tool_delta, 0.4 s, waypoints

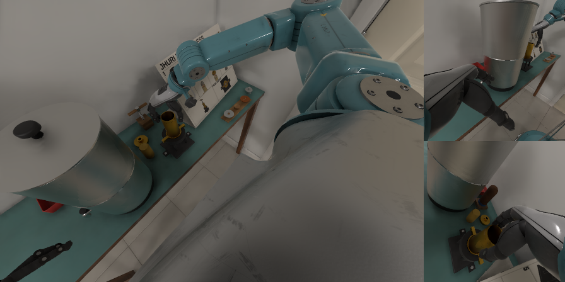R -149 399 344, 1 100 0, -100 1 7, 63, tips 15 8 124, 22 86 126, 4 86 125. L -307 418 -74, 58 74 33, 50 0 -87, 96, tips 15 12 123, 21 -106 124, 4 -106 125. Base. Camera 569, 0 85 53, 100 0 0

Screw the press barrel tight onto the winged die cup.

R498501499499499430500t500500500i500500500m500500500 L500500500 B500500500
